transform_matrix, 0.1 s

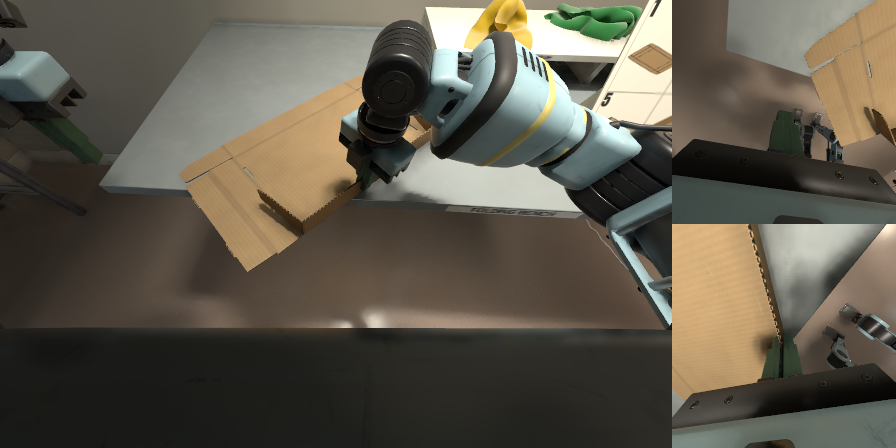R 504 -52 37, 8 7 -99, -74 -67 -11, 2. L 469 358 141, 0 0 -100, -1 -100 0, 0. Base. Head 0 60. Camera 211 0 388, 50 0 -87, 0 -100 0
right matrix: 0.671 -0.737 0.082 0.504 -0.741 -0.667 0.074 -0.052 0.000 -0.110 -0.994 0.037; gripper: 0.002
left matrix: 1.000 -0.006 0.001 0.469 -0.006 -1.000 -0.001 0.358 0.001 0.001 -1.000 0.141; gripper: 0.000
base: 0.000 0.000 0.000
head: 0.002 1.052

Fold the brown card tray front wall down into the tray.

right matrix: 0.773 -0.632 0.054 0.514 -0.634 -0.770 0.066 -0.070 0.000 -0.085 -0.996 0.036; gripper: 0.000
left matrix: 1.000 -0.006 0.000 0.469 -0.006 -1.000 -0.001 0.358 0.000 0.001 -1.000 0.141
